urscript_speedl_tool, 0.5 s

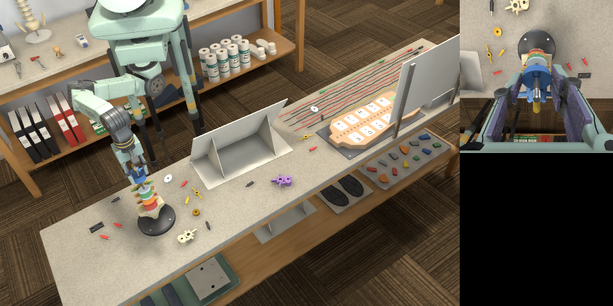R -431 996 917, 0 100 0, -85 0 -52, 43. Base. Camera 2039, -8 71 70, 99 11 0

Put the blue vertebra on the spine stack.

speedl(in_tool([0.000, 0.000, 0.083, 0.00, 0.00, 0.00]), a=5)
rq_move(170)
set_base([0.000, 0.000, 0.000])
